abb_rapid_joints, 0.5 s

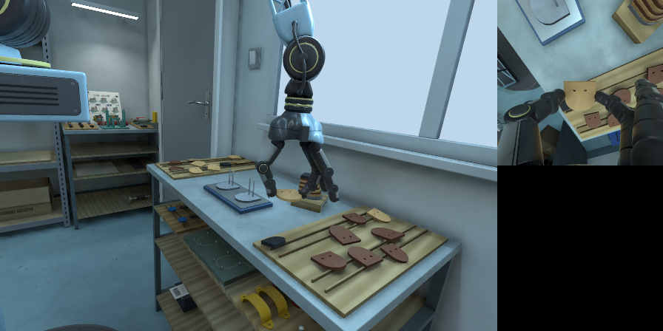R joints 11 39 -16 122 25 23 -20, 549 -228 109, -1 0 -100, 89 -46 -1, 53, tips 0 -39 176, 30 104 173, 0 37 178, -30 99 175. Torso joints 553. Base. Camera 134 -631 307, 57 78 -25, 81 -58 7
MoveAbsJ [11.3,38.7,-16.0,121.8,25.2,23.0,-19.8], vmax, fine, tool0;
g_MoveTo 53.0;
Set_thumb [0.0,-39.3,175.6];
Set_index [30.3,103.6,172.9];
Set_middle [0.0,37.1,177.6];
Set_ring [-30.3,98.7,175.3];
Set_torso [552.6];
Set_base [0.0,0.0,0.0];

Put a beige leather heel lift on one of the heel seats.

MoveAbsJ [2.8,37.9,-19.8,124.2,32.7,23.3,-2.2], vmax, fine, tool0;
g_MoveTo 38.2;
Set_thumb [0.0,-33.4,174.6];
Set_index [30.3,103.9,172.8];
Set_middle [0.0,28.4,176.0];
Set_ring [-30.3,98.6,175.3];
